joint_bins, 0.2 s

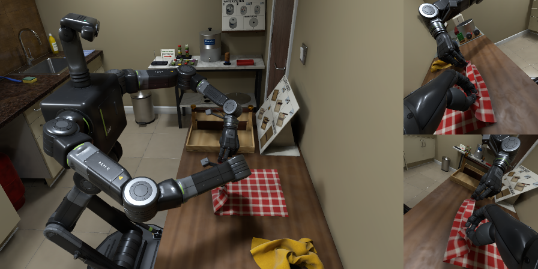R joints 71 30 -74 67 113 -73 -53, 501 -86 105, -23 9 -97, 7 99 7, 0, tips 16 44 122, 23 59 124, 6 56 124, -10 43 55, -22 42 50. L joints 85 31 -100 74 131 -57 -53, 490 68 105, -23 -10 -97, -14 99 -7, 0, tips 16 -42 123, 24 -55 125, 7 -54 124, -10 -43 56, -22 -42 50. Torso joints 331. Base. Camera 537 -876 833, -11 84 -54, 99 11 -4

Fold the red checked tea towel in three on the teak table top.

130 113 129 95 131 117 115 0 128 128 128 128 128 128 128 128 128 128 128 128 128 128 128 121 117 134 101 133 115 117 0 128 128 128 128 128 128 128 128 128 128 128 128 128 128 128 128 128 128 128
